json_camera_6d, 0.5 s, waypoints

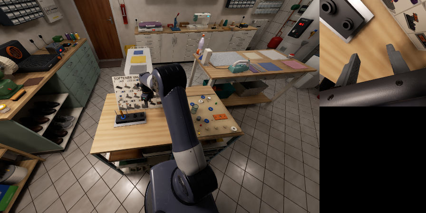R -88 -24 824, 0 67 74, 33 -70 63, 50. Base. Head -8 49. Camera 754, 0 -66 -75
{"arm": {"position": [-0.088, -0.024, 0.824], "rotation": [-0.945, -0.243, 0.218, 0.326, -0.704, 0.631], "gripper": 0.050}, "base": [0.000, 0.000, 0.000], "head": [-0.146, 0.850]}

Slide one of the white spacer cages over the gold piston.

{"arm": {"position": [0.099, -0.033, 0.887], "rotation": [-0.985, -0.129, 0.117, 0.175, -0.734, 0.656], "gripper": 0.050}, "base": [0.000, 0.000, 0.000], "head": [-0.148, 0.850]}
